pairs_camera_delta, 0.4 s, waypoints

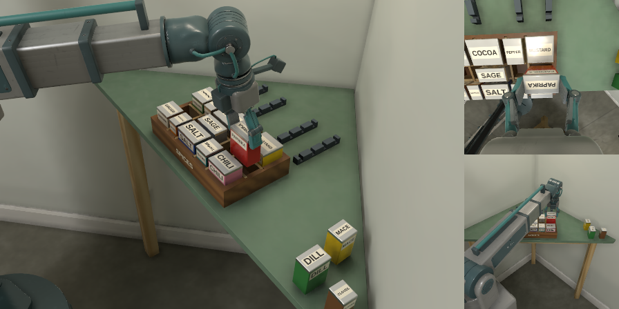R 25 -44 915, 14 67 73, 58 54 -61, 59. Camera 711, 0 -75 -66

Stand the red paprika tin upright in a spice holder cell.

position x=-1 y=+11 z=+10 rotation rx=+0.0 ry=+0.4 rz=+0.4 grip=-9
